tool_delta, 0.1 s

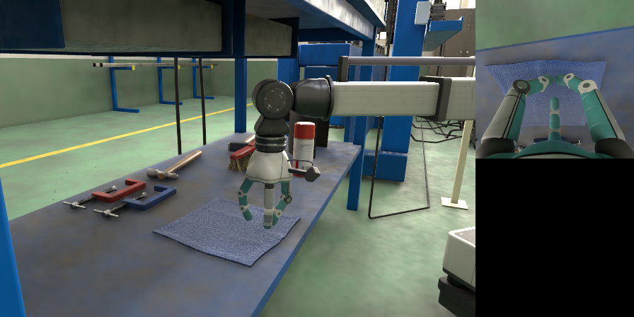R 63 310 651, 0 100 1, -90 0 -44, 28, tips 0 -10 147, 9 5 147, -39 22 146. Camera 685, 0 27 96, 100 -1 0

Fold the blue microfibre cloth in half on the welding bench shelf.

R502496500500500499501t500501500i500500500m500500500
